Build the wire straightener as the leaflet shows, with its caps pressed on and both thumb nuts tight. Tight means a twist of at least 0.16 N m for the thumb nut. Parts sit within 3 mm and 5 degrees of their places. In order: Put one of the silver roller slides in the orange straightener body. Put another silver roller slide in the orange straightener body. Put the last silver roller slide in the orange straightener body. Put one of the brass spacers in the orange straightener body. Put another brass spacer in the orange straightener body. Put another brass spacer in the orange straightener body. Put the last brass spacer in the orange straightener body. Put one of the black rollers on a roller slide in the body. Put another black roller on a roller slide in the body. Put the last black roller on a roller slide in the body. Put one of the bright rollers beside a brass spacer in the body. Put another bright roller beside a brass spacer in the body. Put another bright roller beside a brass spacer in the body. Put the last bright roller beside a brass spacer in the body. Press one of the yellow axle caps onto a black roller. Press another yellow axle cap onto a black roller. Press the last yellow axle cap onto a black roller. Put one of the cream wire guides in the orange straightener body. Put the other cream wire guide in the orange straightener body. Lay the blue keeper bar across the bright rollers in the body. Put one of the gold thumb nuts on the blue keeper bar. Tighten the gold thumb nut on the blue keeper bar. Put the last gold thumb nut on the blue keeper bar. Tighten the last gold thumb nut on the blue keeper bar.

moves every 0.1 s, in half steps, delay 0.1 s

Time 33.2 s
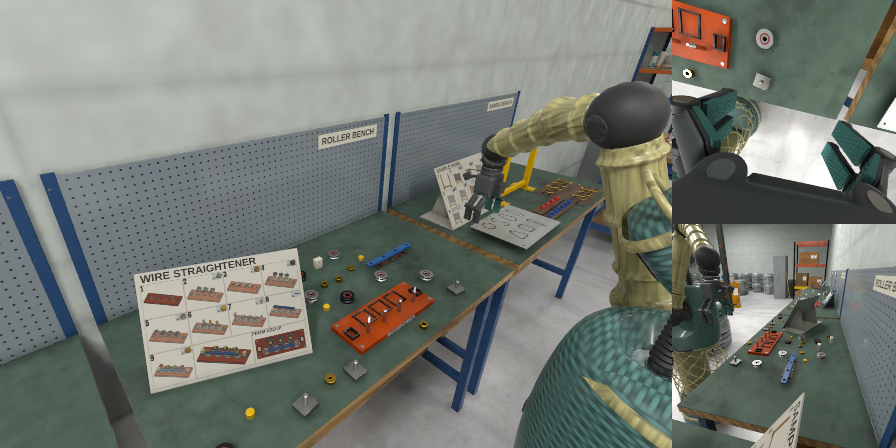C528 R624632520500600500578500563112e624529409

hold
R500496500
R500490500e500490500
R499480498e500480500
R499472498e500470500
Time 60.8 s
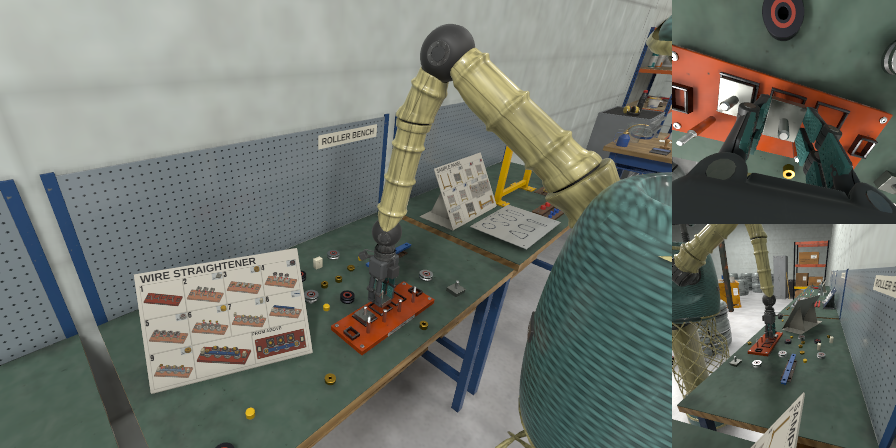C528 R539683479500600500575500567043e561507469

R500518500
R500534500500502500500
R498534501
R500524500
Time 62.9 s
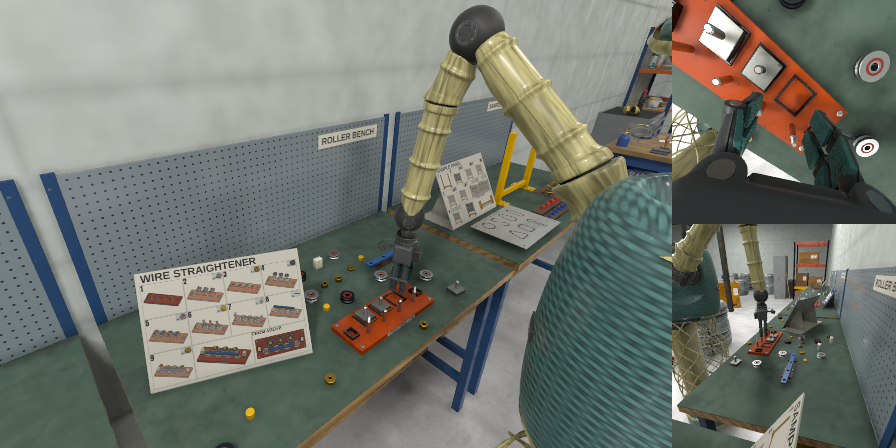C528 R558674486499600500538500593063e578498476

R601502538501446497500
R601502538502446499500
R602502539502448499500
R601502538501448497500
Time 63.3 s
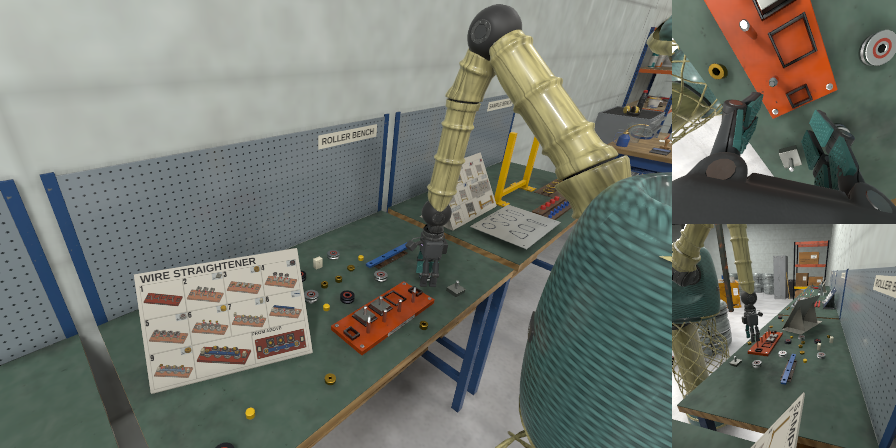C528 R580674494499600500497500600063e591497485

R601500538501446497500
R598504537502446499500
R586518533502452499500
R566532525501460497500e460534513
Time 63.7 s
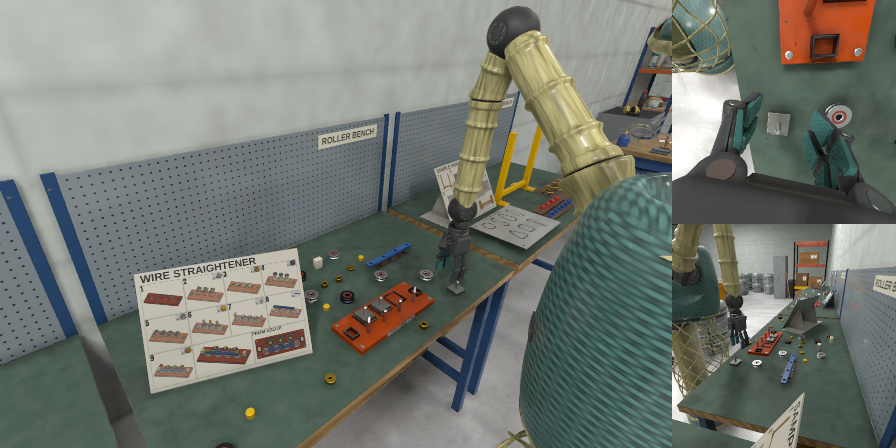C528 R599675502499600500462500592063e605497493

R535536515501476497500e420542499
R511530505e414540491
R500516500e446524491
Re477508494
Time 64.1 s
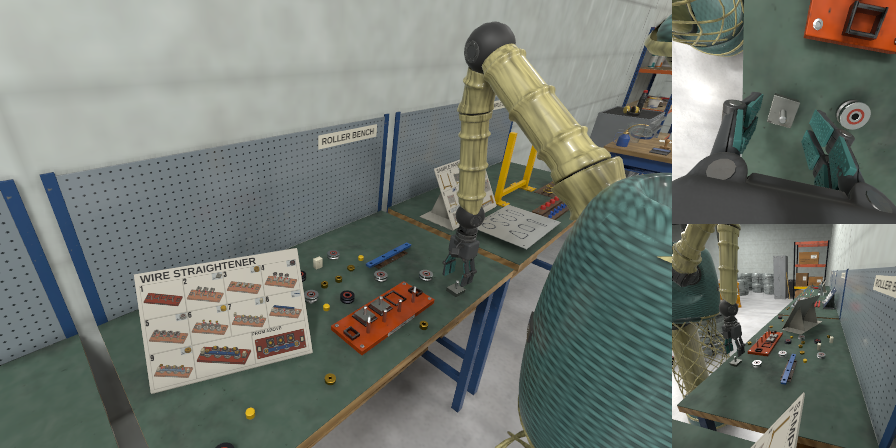C528 R608682505500600499445500583063e594505495

R502498499
hold
hold
hold
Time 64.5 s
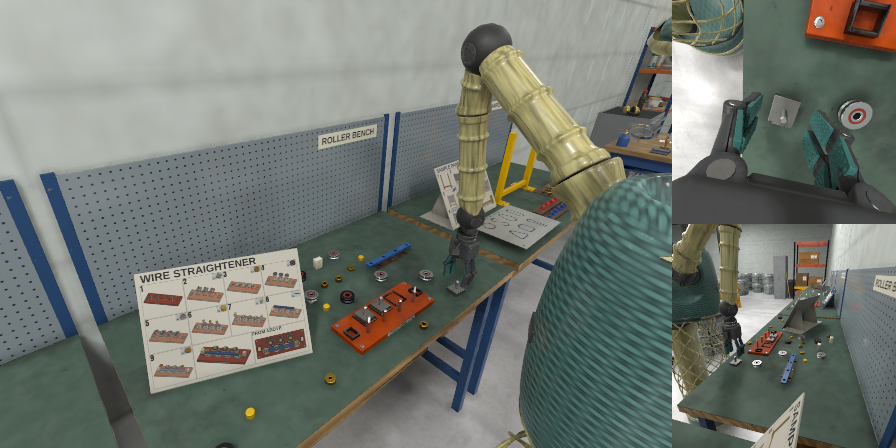C528 R608682505500600500445500584063e591506495

hold
R503518501
R505536504
R503546508
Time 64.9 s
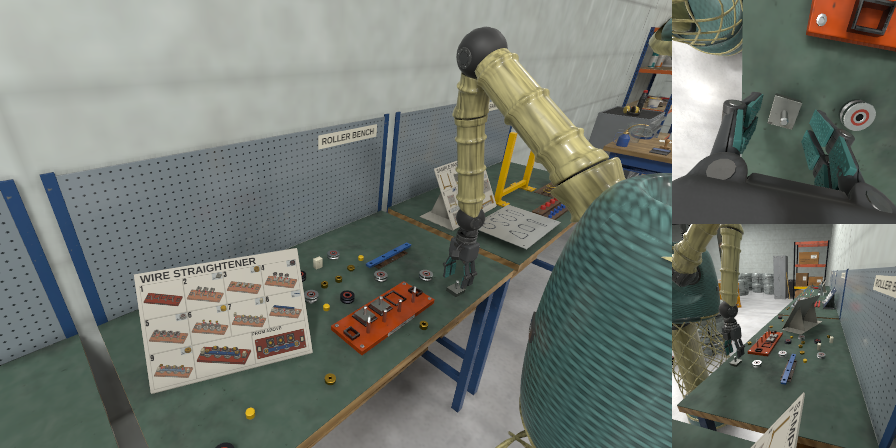C528 R609685505500600500445500584063e589508495

R503544505
R506534501
R503520501
R499508498
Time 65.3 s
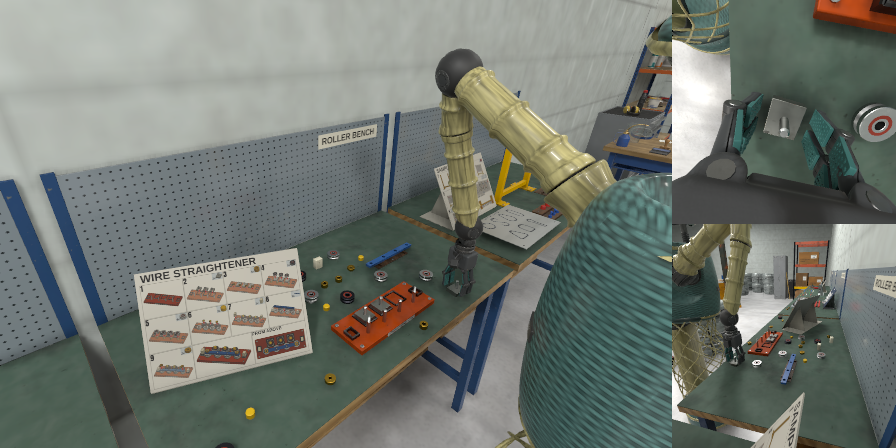C528 R610694506500600500445500584063e578520497

R499502498
hold
R500498500500500500471
hold
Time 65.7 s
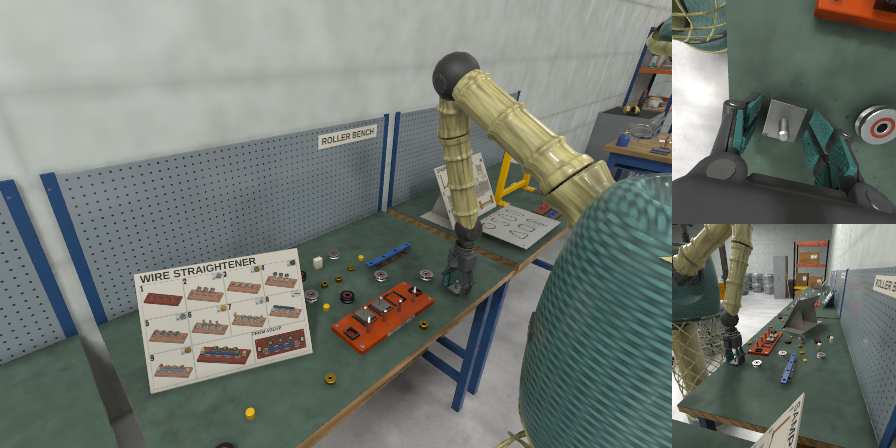C528 R609694506500600500445500584063e577521497

hold
hold
hold
hold
R499478498500502500500
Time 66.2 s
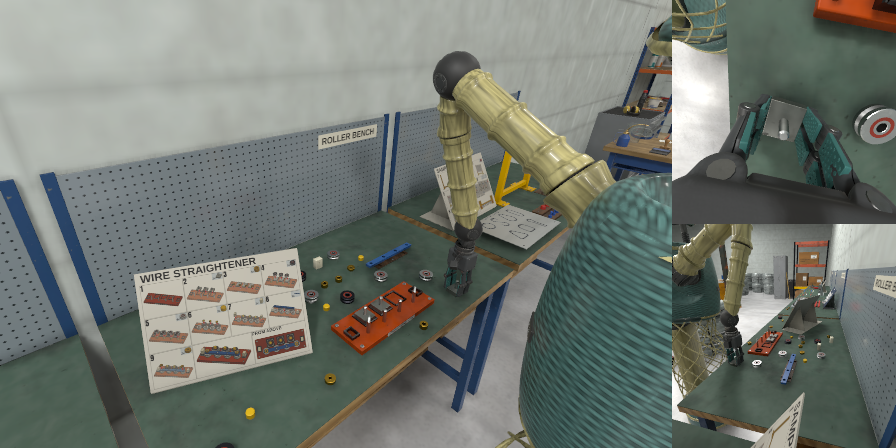C528 R609694506500600500445500584043e577521497

R496454498500506500500
R489440495500518500500e576422491
R483436492500532500500e607418497
R473434489500538500500e643420507
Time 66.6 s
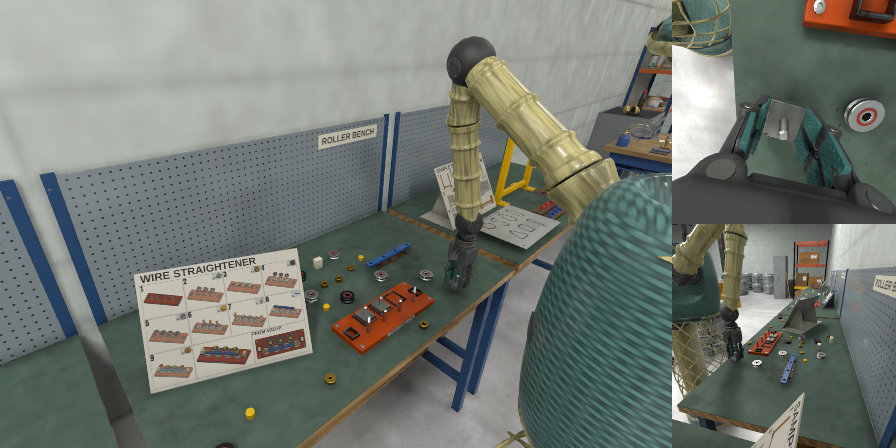C528 R608686506500600500451500587043e586511496

R454436486500546500500e646430504
R436440481500552500500e604448492
R419452473498554501500e537466480
R406466472498554501500e484480472
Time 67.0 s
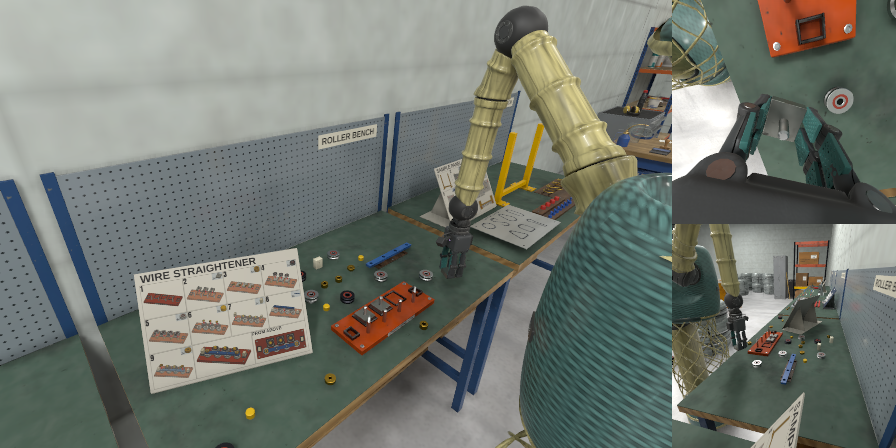C528 R601674504500600500478500598043e612496494

R401482473500554500500e454492471
R404492473501554502500
R404498473499554503500
R406506472499554503500
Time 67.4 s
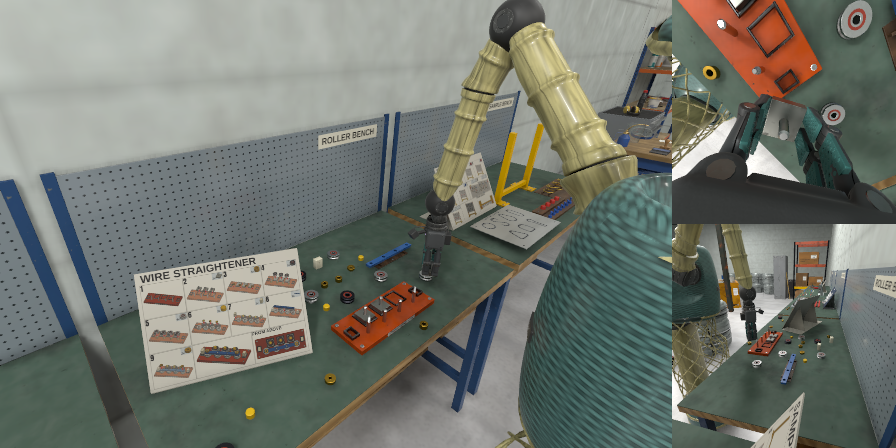C528 R578668498501600501525499597043e602493487

R407520474499554503500
R414534477499554503500
R434548482500546500500
R459556489500536500500
